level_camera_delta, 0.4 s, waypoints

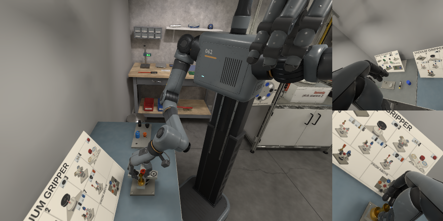R -82 569 427, 0 100 -1, -100 0 1, 22, tips 17 26 123, 25 65 125, 6 63 124, -13 42 57. L 178 41 263, 0 100 0, 74 0 67, 96, tips 17 13 122, 29 -106 123, 6 -107 125, -18 -107 121. Base. Camera 700, 2 51 86, 100 -4 0

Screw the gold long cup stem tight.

R500501500501425501501t500501500i500501500m500503500r500498509 L501500500 B500500500
